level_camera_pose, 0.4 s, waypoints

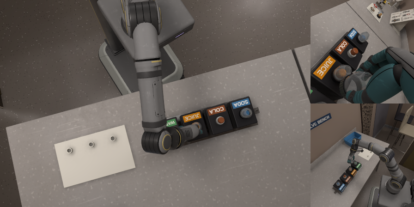R 106 926 34, -1 100 0, 98 1 18, 30, tips 13 16 104, 18 58 105, 3 59 105. Base. Camera 1094, 0 99 14, 100 0 0
R527732259499600500598501518030t500500500i500500500m500500500 B500500500

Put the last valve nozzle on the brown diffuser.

R546732265500600500588500548015t500515497i499490497m501494499
